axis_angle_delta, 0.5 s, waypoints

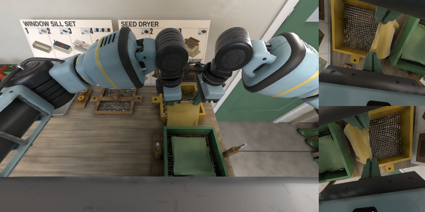R 473 -139 112, 9 11 -99, 99 5 9, 4. L 469 -45 112, 10 -10 -99, -99 -5 -10, 3. Base. Head 0 54. Camera 204 0 449, 59 0 -81, 0 -100 0

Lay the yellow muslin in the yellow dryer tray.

right position: 7.1 0.4 -4.3; rotation: 0.04 -1.00 0.02 7.6; gripper: 0.5
left position: 7.0 0.2 -4.6; rotation: 0.06 -1.00 0.01 7.5; gripper: 0.0
base: 0.0 0.0 0.0
